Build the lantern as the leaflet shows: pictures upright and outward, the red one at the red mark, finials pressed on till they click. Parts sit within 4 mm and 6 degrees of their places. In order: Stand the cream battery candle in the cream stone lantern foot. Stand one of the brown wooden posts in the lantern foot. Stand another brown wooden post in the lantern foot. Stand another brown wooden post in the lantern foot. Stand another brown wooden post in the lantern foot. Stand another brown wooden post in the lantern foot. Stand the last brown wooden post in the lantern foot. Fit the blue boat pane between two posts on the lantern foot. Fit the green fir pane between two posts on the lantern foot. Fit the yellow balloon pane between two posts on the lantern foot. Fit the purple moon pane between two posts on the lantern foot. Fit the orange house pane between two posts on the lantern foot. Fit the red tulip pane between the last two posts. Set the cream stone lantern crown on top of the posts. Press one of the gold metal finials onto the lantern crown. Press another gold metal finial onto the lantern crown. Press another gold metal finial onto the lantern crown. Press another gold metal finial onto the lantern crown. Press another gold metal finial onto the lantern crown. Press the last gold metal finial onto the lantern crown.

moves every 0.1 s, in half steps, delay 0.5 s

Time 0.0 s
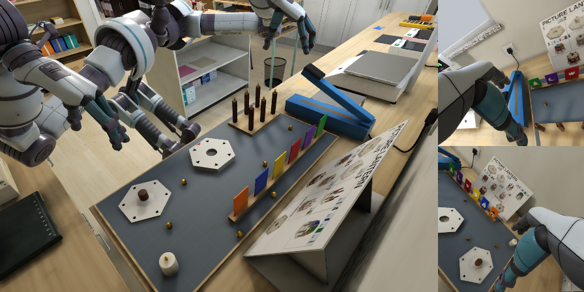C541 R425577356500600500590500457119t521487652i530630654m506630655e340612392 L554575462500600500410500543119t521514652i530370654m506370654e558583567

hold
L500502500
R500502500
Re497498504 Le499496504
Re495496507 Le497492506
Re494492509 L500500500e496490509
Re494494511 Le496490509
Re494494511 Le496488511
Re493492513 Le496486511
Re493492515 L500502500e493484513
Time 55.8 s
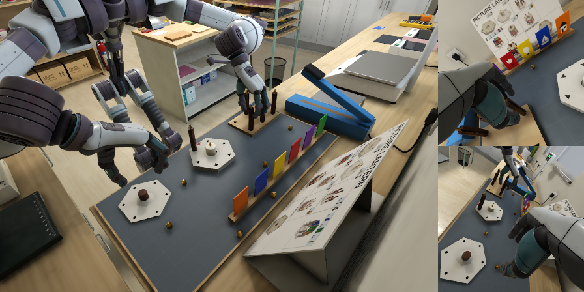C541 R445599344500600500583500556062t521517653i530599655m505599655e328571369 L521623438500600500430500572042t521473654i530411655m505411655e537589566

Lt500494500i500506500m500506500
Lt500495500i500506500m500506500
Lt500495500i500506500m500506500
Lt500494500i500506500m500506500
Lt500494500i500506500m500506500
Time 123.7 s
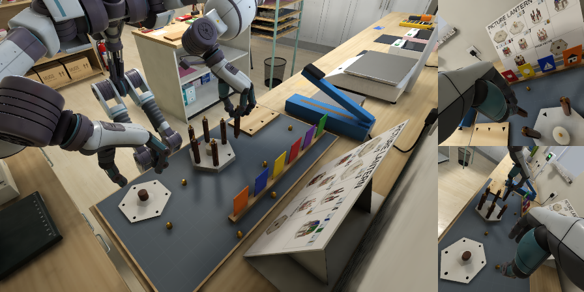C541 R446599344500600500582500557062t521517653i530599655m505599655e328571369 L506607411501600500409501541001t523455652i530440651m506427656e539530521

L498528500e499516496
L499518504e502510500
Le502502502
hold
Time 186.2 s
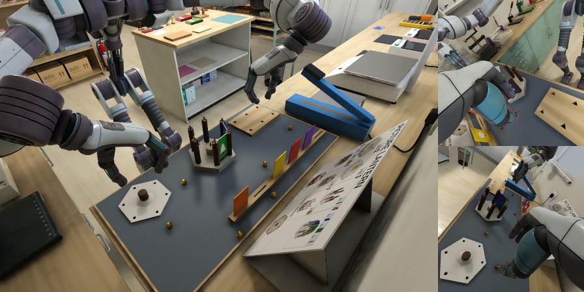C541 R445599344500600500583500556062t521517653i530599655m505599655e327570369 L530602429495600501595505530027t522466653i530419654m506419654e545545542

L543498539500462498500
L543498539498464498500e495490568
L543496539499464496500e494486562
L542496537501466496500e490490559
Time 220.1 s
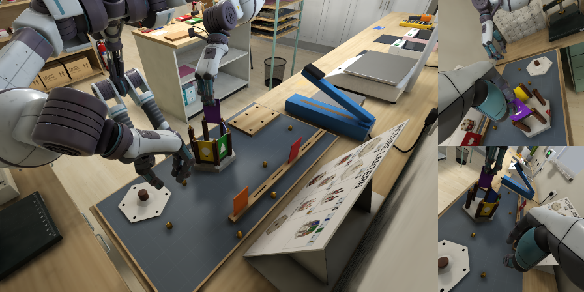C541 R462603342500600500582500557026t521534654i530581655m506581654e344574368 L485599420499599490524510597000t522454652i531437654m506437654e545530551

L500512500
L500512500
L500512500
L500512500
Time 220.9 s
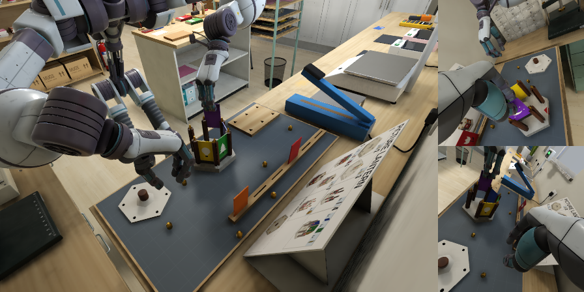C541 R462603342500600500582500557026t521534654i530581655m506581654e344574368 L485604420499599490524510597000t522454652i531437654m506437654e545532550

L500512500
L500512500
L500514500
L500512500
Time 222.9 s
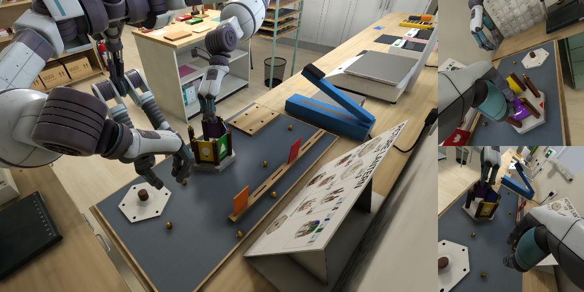C541 R462603342500600500582500557026t521534654i530581655m506581654e344575368 L485616420499599490524510597000t522454652i531437654m506437654e545539549

L500512500t503480493i498511495
L500512500
L500512500
L500510500
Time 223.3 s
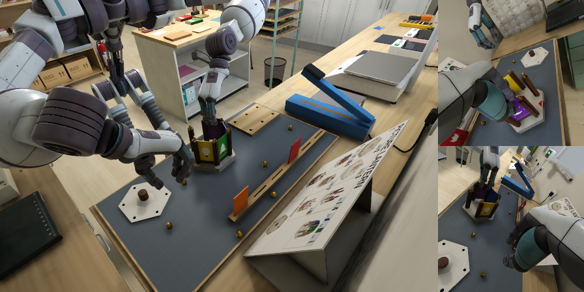C541 R462603342500600500582500557026t521534654i530581655m506581654e344575368 L485619420499599490524510597000t522454652i531437654m506437654e546540549

L500500500
hold
L500500500
hold
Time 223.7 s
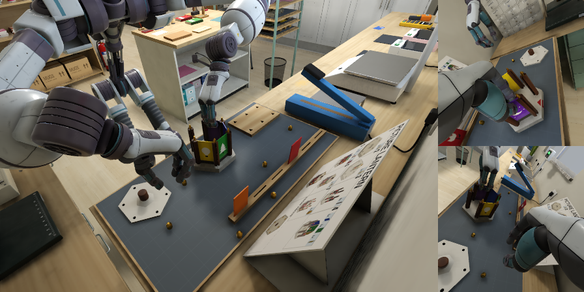C541 R462603342500600500582500557026t521534654i530581655m506581654e344575368 L485621420499599490524510597000t522454652i529436654m506437654e546542549

hold
hold
Lt502484495i500508497m500506497
Lt501495499i500503499m500502499
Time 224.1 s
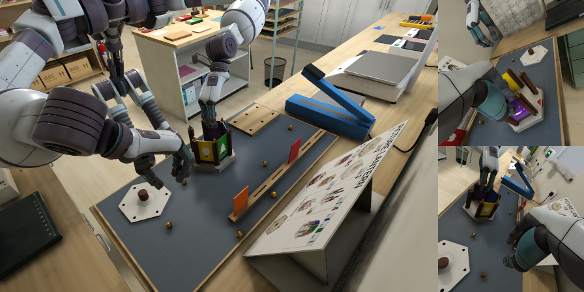C541 R462603342500600500582500557026t521534654i530581655m506581654e344575368 L485621420499599490524510597000t522454652i529436654m506437654e546542549

Lt500501500i500499500m500499500
hold
Li500499500m500499500
Lt500501500
Lt500503500i500497500m500497500
Lt500507500i500491500m500491500
Lt500510500i500487500m500486500
Lt500509500i501488500m500488500
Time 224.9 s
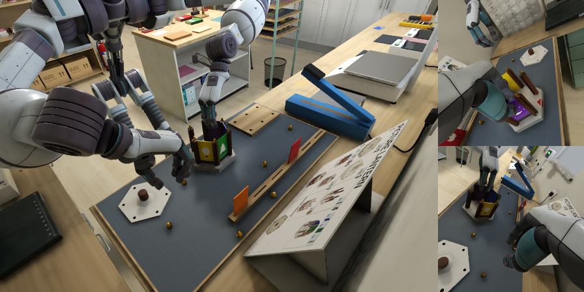C541 R462603342500600500582500557026t521534654i530581655m506581654e344575368 L485621420499599490524510597001t521456653i529434654m506435655e546542549

Lt500505500
Lt500501500m500497500
Lt500498500
hold
hold
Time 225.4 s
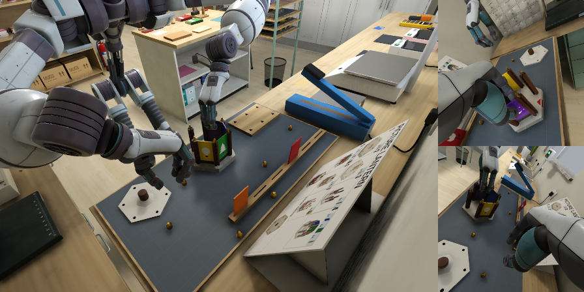C541 R462603342500600500582500557026t521534654i530581655m506581654e344575368 L485621420499599490524510597024t521466653i529422654m506422654e546542549

L500486500
L500470500
L500444498
L502430498e498458508
L513430505500502500500e497454516
L530446514502504500500
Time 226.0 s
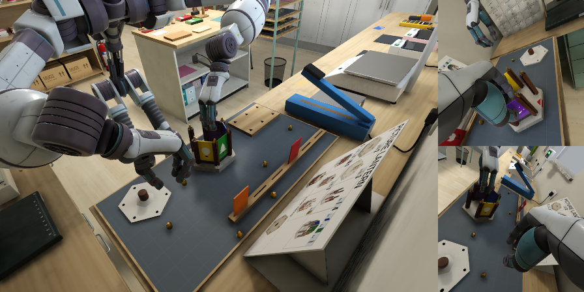C541 R462603342500600500582500557026t521534654i530581655m506581654e344575368 L485621420499599490524510597026t521466653i530419654m506419655e546542549

L553468523504506501500
L572484530504508501500
L581496536504510501500
L581500536502510498500e498504553
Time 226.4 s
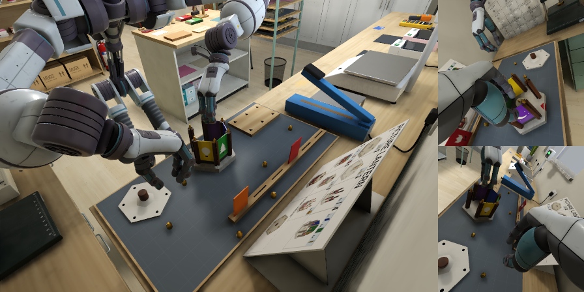C541 R462603342500600500582500557026t521534654i530581655m506581654e344575368 L485612420499599490524510597026t521465653i530419654m506419655e545537550

L579500534504510499500e497504544
L577498531504508499500e497508544
L579500534504508499500e498514542
L579498534504510499500e497512536
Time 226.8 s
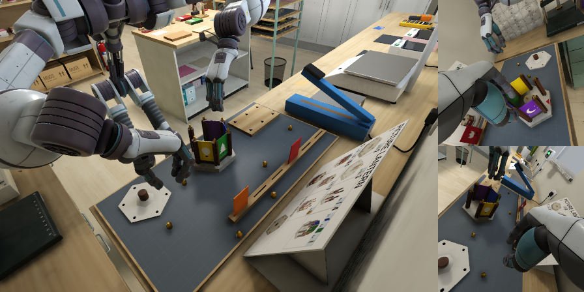C541 R462603342500600500582500557026t521534654i530581655m506581654e344575367 L494604424499600491527509596026t521465653i530419654m506419655e545532558

L579498536504510499500e497514534
L579488534504510499500e496508530
L576498537504508499500e497512526
L579492534504508499500e497506518
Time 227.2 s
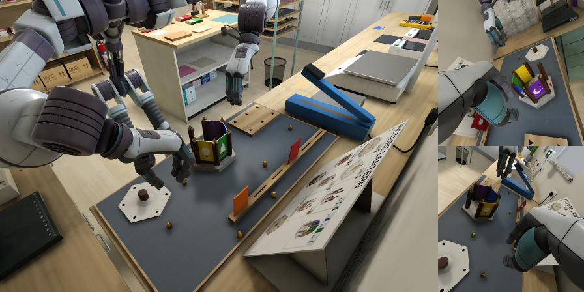C541 R462603342500600500582500557026t521534654i530581655m506581654e344574368 L510603431499600493534507594026t521465653i530419654m506419655e545534568

L579500536504510499500e498508512
L579494532504510499500
L577500533504508499500
L573496531504508499500
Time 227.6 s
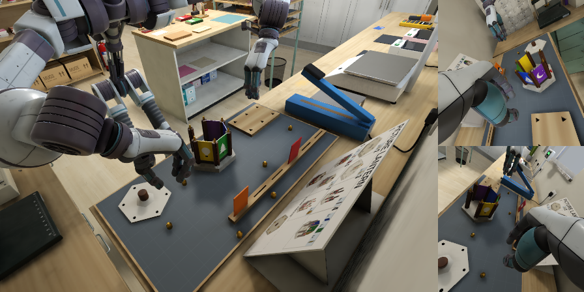C541 R462604342500600500582500557026t521534654i530581655m506581654e344574368 L528603439499600496541504591026t521465653i530419654m506419655e544537577

L558496526504508499500
L539498518
L519500508
hold
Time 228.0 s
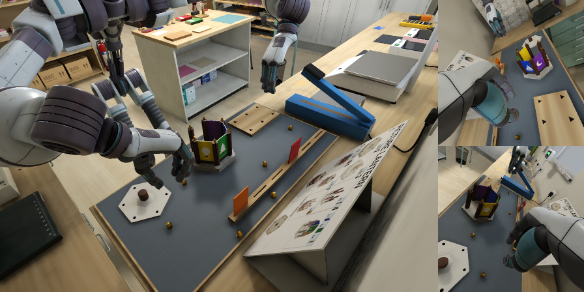C541 R462603342500600500582500557026t521534654i530581655m506581654e344574368 L541602445500600498546502589026t521465653i530419654m506419655e544538579

L500500500
hold
hold
R506500501500506500500
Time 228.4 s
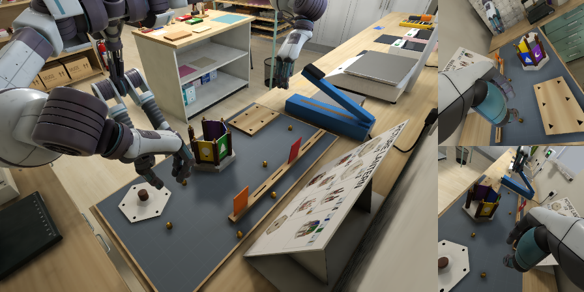C541 R462603342500600500582500557026t521534654i530581655m506581654e344574368 L554601451500600500551500586026t521465653i530419654m506419655e544540580

R514502501500512500500
R524504503500522498500
R534504505500530498500
R538504505498536498500
R540504504498536498500
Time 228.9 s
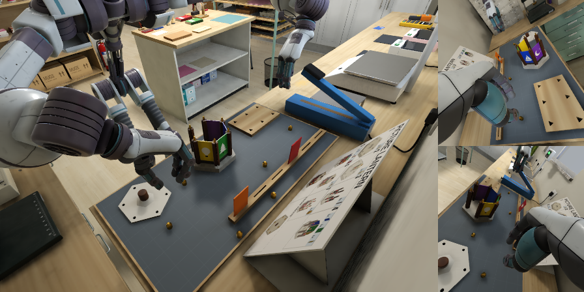C541 R462603342500600500582500557026t521534654i530581655m506581654e344574368 L554601451500600500551500586026t521465653i530419654m506419655e544540580

R540506504499536496500
R540506504499538496500
R540508504499538496500
R540508502499538496500e506500499
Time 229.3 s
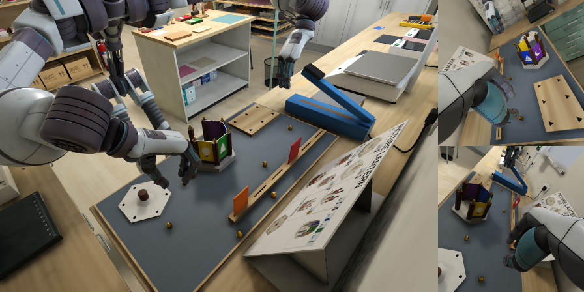C541 R467604343500600500590500543026t521534654i530581655m506581654e344575368 L554601451500600500551500586026t521465653i530419654m506419655e544540580

R542508504499538496500e510498500
R542506504498538498500
R542506506498538498500
R540508504498538498500
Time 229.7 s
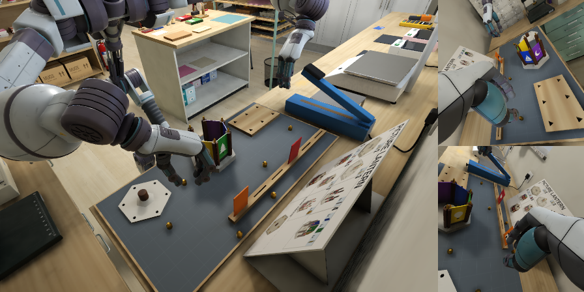C541 R474605343502600500598499522026t521534654i530581655m506581654e345576368 L554601451500600500551500586026t521465653i530419654m506419655e544540580

R542506504499538496500
R542506504499536496500
R542508506498536498500
R540506506498538498500
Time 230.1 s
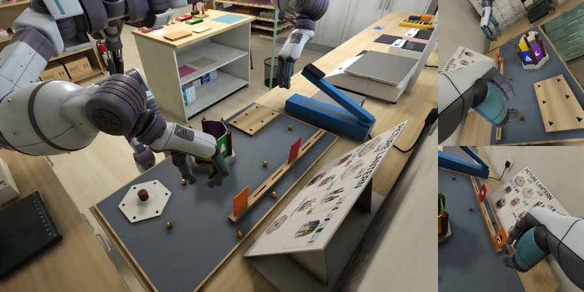C541 R484607344503600499600497492026t521534654i530581655m506581654e349576369 L554601451500600500551500586026t521465653i530419654m506419655e544540580

R542504506498538498500e542504502
R542504504498538498500
R542506502498536498500
R540510502498536498500
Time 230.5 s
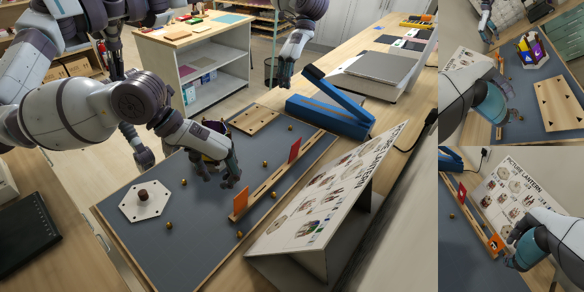C541 R492608345504600498594495467026t521534654i530581655m506581654e355578369 L554601451500600500551500586026t521465653i530419654m506419655e544540580

R532524502498530500500
R524542505498520500500 L500500500
R512560502498510500500
R504570501e500526510
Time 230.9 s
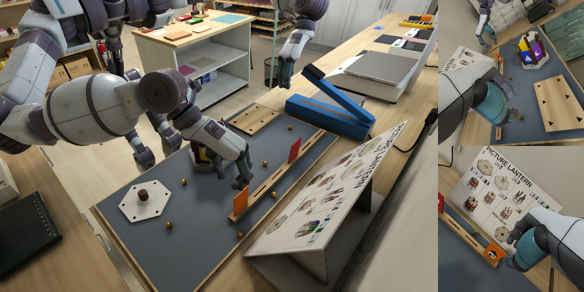C541 R500609346505600497583494444026t521534654i530581655m506581654e364579370 L554602451500600500551500586026t521465653i530419654m506419655e544540580

R498558498
R498540500
R500520502
hold
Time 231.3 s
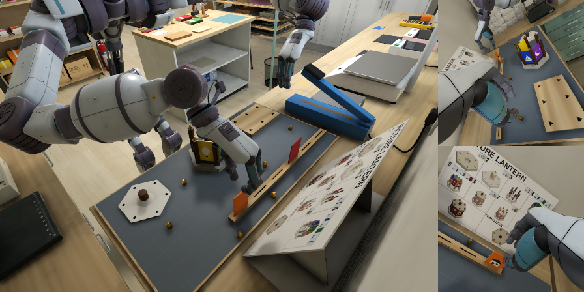C541 R506615346505600496571493430026t521534654i530581655m506581654e371584373 L555601451500600500551500586026t521465653i530419654m506419655e544540580

hold
hold
hold
R498502498t500505499i500495499m500497500
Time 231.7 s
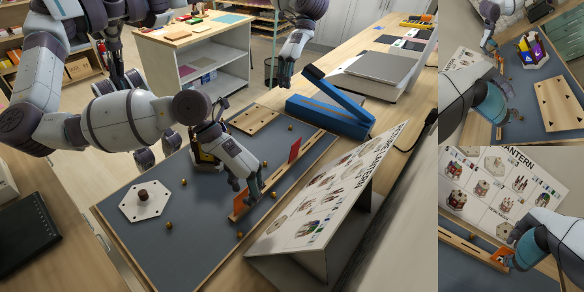C541 R506625346505600495571493430026t521534654i530581655m506581654e370586374 L554601451500600500551500586026t521465653i530419654m506419655e544540580

Rt500507499i500494499m500495500
Rt500506500i500495500
Ri500496500m500495500
Rt500503500i500496500m500495500
Rt500504500i500495500m500495500
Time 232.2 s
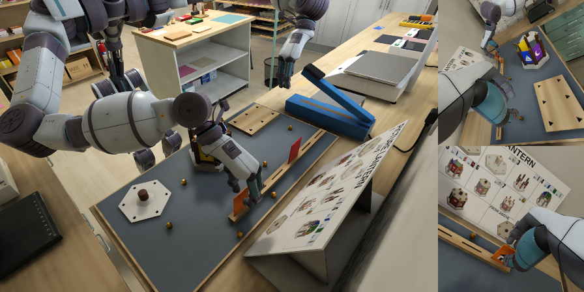C541 R507626346505600495571493430026t521535654i530581655m506581654e370587374 L554601451500600500551500586026t521465653i530419654m506419655e544540580

Rt500505500i500496500m500495500
Rt500504500i500495500m500495500
Rt500505500i500495500m500495500
Rt500505500i500495500m500495500
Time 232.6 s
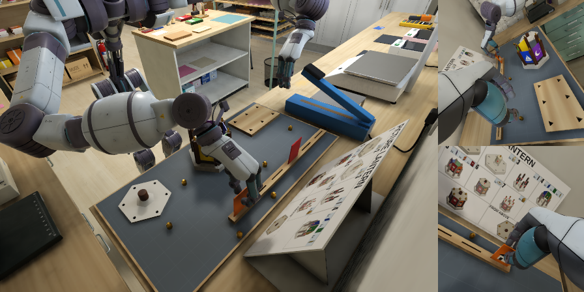C541 R506626346505600495571493430012t521542653i530574654m506574654e370587374 L554601451500600500551500586026t521465653i530419654m506419655e544540580

Rt500504499i500498499m500499499
Rt501511496i499494497m500497498
Rt502519492i499489495m500495496
Rt502520492i499488495m500494497
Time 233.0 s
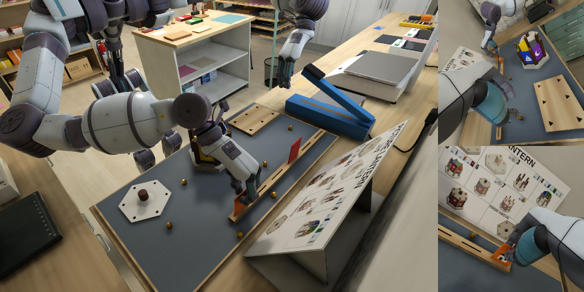C541 R506626346505600495571493430002t521546653i530569655m506568655e370587374 L554601451500600500551500586026t521465653i530419654m506419655e544540580

Ri500487495m500493497
hold
hold
R498490498m501493497
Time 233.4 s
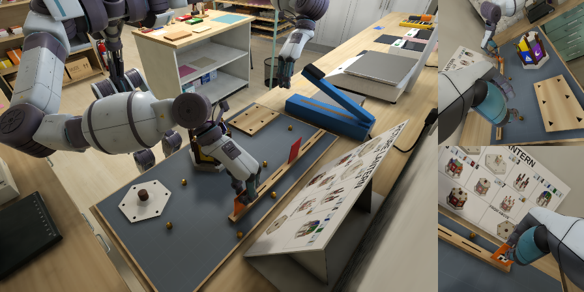C541 R506626346505600495571493430000t521549653i530567654m506567654e370587374 L554601451500600500551500586026t521465653i530419654m506419655e544540580

R498478498
R498458500
R497442507500498500500
R488434518500490500500
R478438528500484502500e476470485
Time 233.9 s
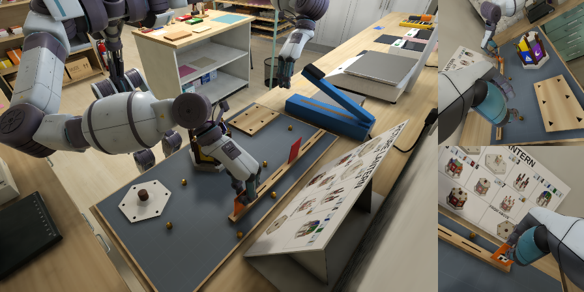C541 R506626346505600495571493430000t521549653i530566654m505567654e370587374 L554601451500600500551500586026t521465653i530419654m506419655e544540580

R472446541500478502500e464472485
R468446549502474500500
R467452555502470500500
R467452555502470500500
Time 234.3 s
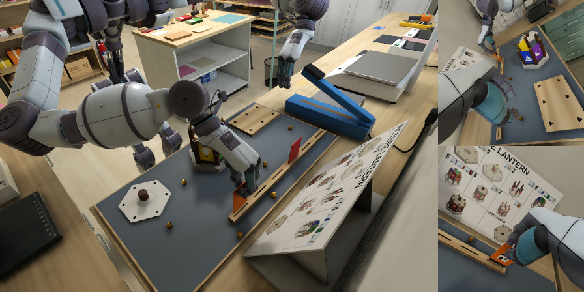C541 R505615347506600495572492432000t521549653i531566654m506567654e369583372 L555601451500600500551500586026t521465653i530419654m506419655e544540580

R468452557502470500500
R469450555502472500500
R467452557502472500500
R463452556502470502500e469474492
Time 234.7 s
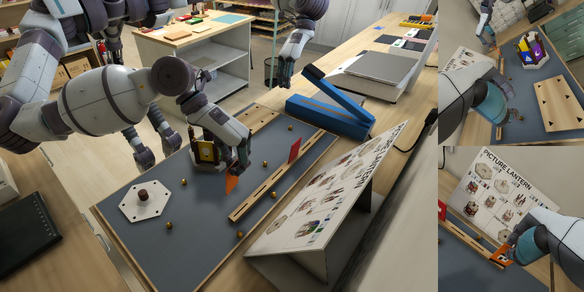C541 R499605356506600496583492445000t521549653i531566654m506567654e362579370 L554601451500600500551500586026t521465653i530419654m506419655e544540580

R461460555502468502500e467476493
R461468555502468500500e464484495
R459484561502468498500e462496499
R457492565502466498500
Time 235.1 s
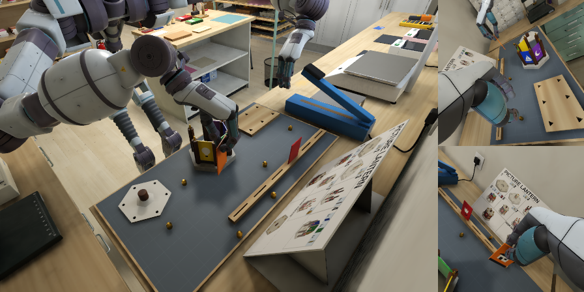C541 R494596366507600496591492460000t521549653i531566654m506567654e357576369 L554601451500600500551500586026t521465653i530419654m506419655e544540580

R456496569502464498500
R456500569502464498500
R458502571502462498500
R456504567502464500500
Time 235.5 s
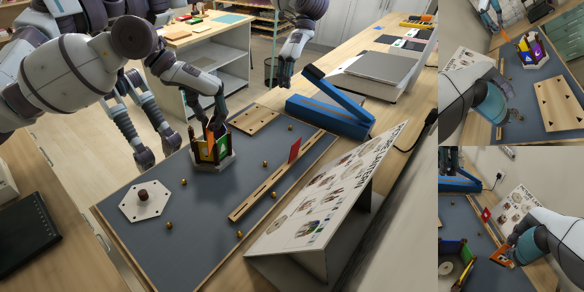C541 R486589378508600498598492480000t521549653i531566654m506567654e350572367 L554601451500600500551500586026t521465653i530419654m506419655e544540580

R459506561502466500500
R466510550502472500500
R477512534502480500500
R488512518502488500500
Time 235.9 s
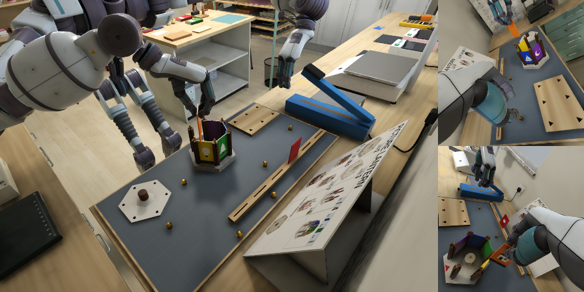C541 R476588393510600500599490507000t521549653i531566654m506567654e340573368 L554601451500600500551500586026t521465653i530419654m506419655e544540580

R497508507
hold
R500500500502500500500
R500500500
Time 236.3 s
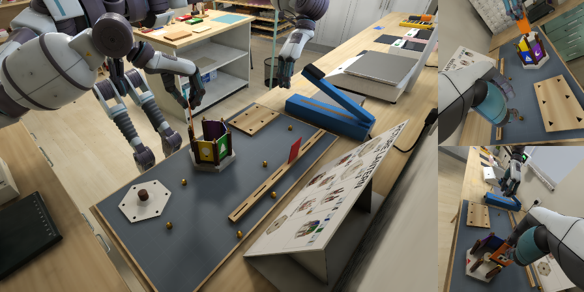C541 R470589403510599501596490525000t521549653i531566654m506567654e336574369 L554601451500600500551500586026t521465653i530419654m506419655e544540580

Re498494500
hold
hold
hold
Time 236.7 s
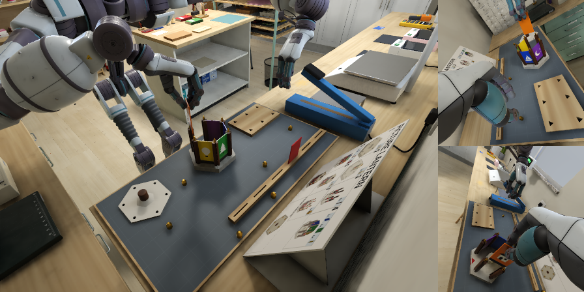C541 R469590404510599503595490528000t521549653i531566654m506567654e335575369 L554601451500600500551500586026t521465653i530419654m506419655e544540580

hold
R498500500500500498500
hold
R496500499498500498500
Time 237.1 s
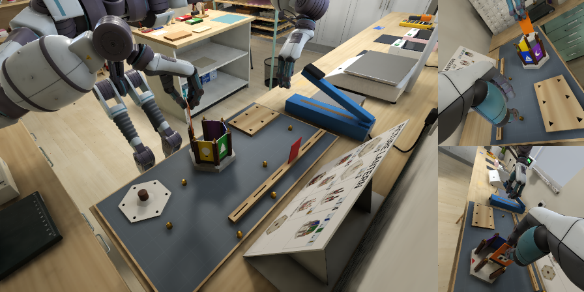C541 R469590404510599503595490528000t521549653i531566654m506567654e335575369 L554601451500600500551500586026t521465653i530419654m506419655e544540580

R498502498498500498500
R500506498
R500510498
R500510500
R500508500m501492496
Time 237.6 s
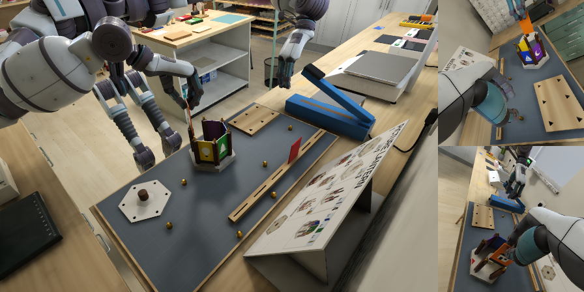C541 R469590404511599503595489528000t521549653i531566654m506567654e334575369 L554601451500600500551500586026t521465653i530419654m506419655e544540580

R500508500
R500508500
R500508500
R502508500
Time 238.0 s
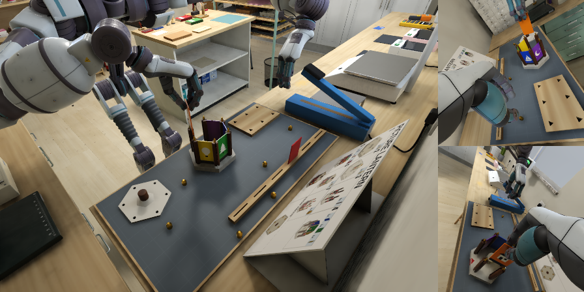C541 R469592404512599503595488529000t521549653i531566654m506567654e333575369 L554601451500600500551500586026t521465653i530419654m506419655e544540580

R502510500
R500508498
hold
hold
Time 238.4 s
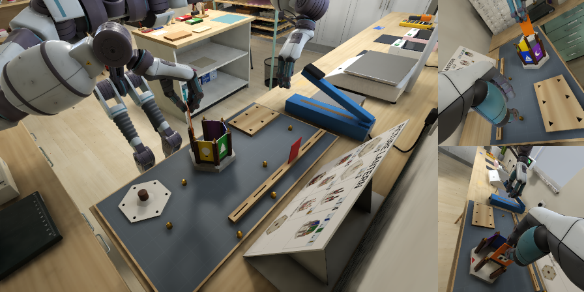C541 R469593404512599503595488529000t522549653i531566654m506567654e333576370 L554601451500600500551500586026t521465653i530419654m506419655e544540580

hold
R500500502
hold
R500500502
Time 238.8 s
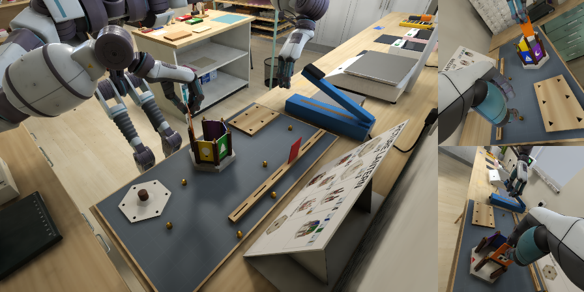C541 R469595404512599502595488528000t522549653i531566654m506567654e333577370 L554601451500600500551500586026t521465653i530419654m506419655e544540580

R500502502
hold
R500504500
R500506500
R500508500
R500508500
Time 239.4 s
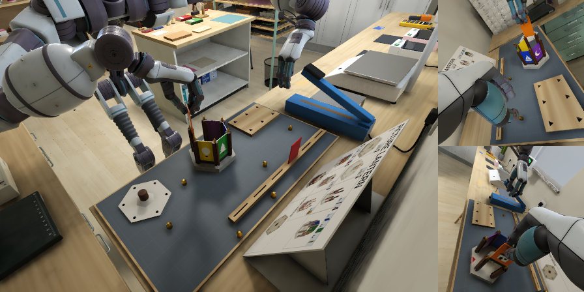C541 R469595404512599502595488529000t522549653i531566654m506567654e333577370 L554601451500600500551500586026t521465653i530419654m506419655e544540580

R500510498
R500512500
R500512500
R500510500
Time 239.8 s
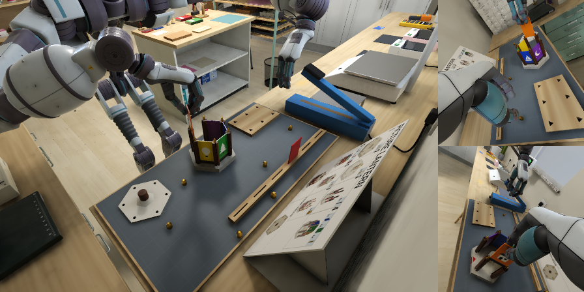C541 R469596404512599502595488529000t522549653i531566654m506567654e332577370 L554601451500600500551500586026t521465653i530419654m506419655e544540580

R500512498
R500512500
R500512500
R500512502
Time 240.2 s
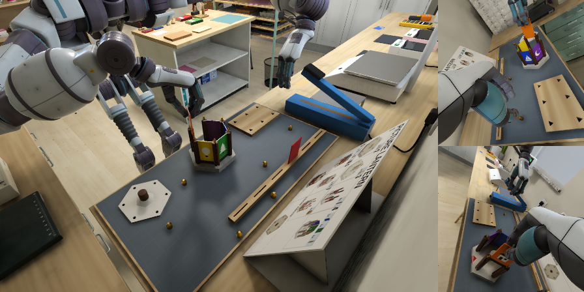C541 R469598404511599503595488529000t522549653i531566654m506567654e332578370 L554601451500600500551500586026t521465653i530419654m506419655e544540580

R500512500
R500512500
R500512500
R500512502
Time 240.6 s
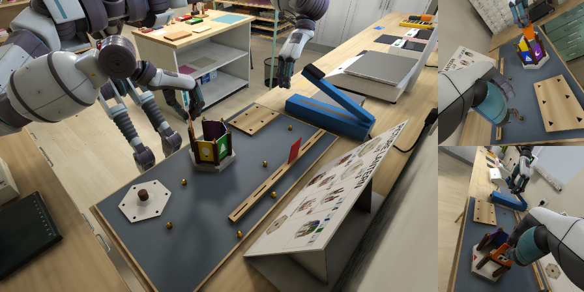C541 R469600404511599502595488529000t522549653i531566654m506567654e332579371 L554601451500600500551500586026t521465653i530419654m506419655e544540580

R500510500
R500510500
R500512500
R500514500
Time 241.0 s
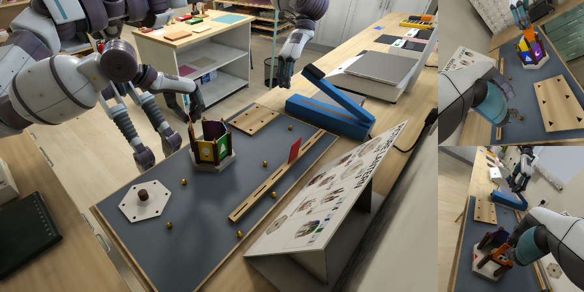C541 R469603404512599502595488529000t522549653i531566654m506567654e331580371 L554601451500600500551500586026t521465653i530419654m506419655e544540580

R498512500
R498512500
R500510502
R500510502
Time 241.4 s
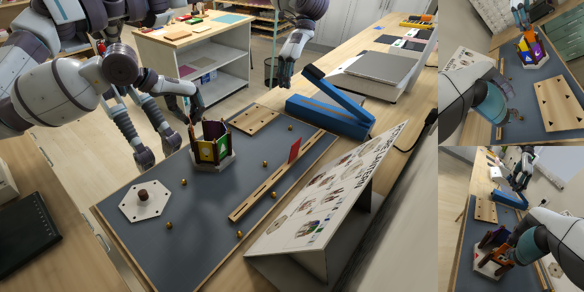C541 R469605404512599503595488529000t522549653i531566654m506567654e331581371 L554601451500600500551500586026t521465653i530419654m506419655e544540580

R500510500
R500512500
R500514500
R500514500e498498500
